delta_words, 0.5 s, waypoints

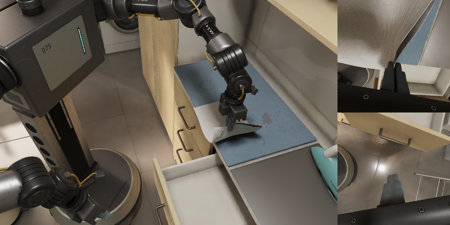R -181 773 314, 43 90 5, 68 -28 -68, 0. L 221 757 632, 3 99 -10, 28 -11 -95, 2. Camera 1715, 0 73 68, 100 0 0

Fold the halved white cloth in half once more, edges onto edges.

R right 0 open 1 L left 25 up 13 away 92 tipnear 2 close 2
